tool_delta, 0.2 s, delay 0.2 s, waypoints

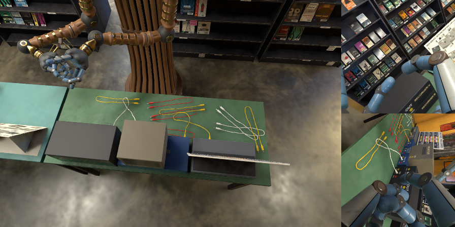R -646 1020 736, 81 40 -42, -20 -49 -85, 0, tips 0 15 156, 17 0 179, 0 -24 111, -17 0 179. L -567 831 573, -54 8 -84, -83 -22 51, 26, tips 0 23 163, 146 0 158, 0 -22 162, -144 0 159. Base. Camera 2061, -2 91 41, 100 3 0

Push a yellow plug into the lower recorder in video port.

R500500500500500500500t500504495i500501500m500498502r500500500 L463445507512485518499t500499499i500500500m500500499r498500498 B500500500
